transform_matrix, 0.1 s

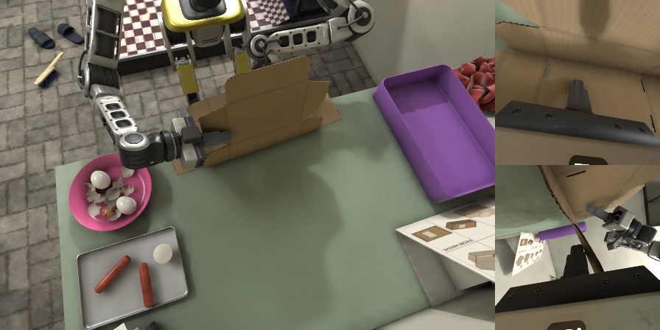R 510 -70 926, -7 94 -33, -100 -8 0, 0. L 442 86 818, 79 0 -62, 1 -100 1, 0. Base. Camera 793 -127 1498, -32 14 -94, 29 96 4
right matrix: 0.027 -0.997 -0.074 0.510 -0.333 -0.079 0.939 -0.070 -0.942 -0.001 -0.334 0.926; gripper: 0.000
left matrix: 0.618 0.006 0.786 0.442 0.008 -1.000 0.001 0.086 0.786 0.006 -0.618 0.818; gripper: 0.000
base: 0.000 0.000 0.000

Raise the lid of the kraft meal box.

right matrix: -0.009 -0.998 -0.064 0.549 -0.309 -0.058 0.949 -0.069 -0.951 0.028 -0.307 0.922
left matrix: 0.642 0.006 0.766 0.440 0.004 -1.000 0.005 0.087 0.766 0.000 -0.642 0.807
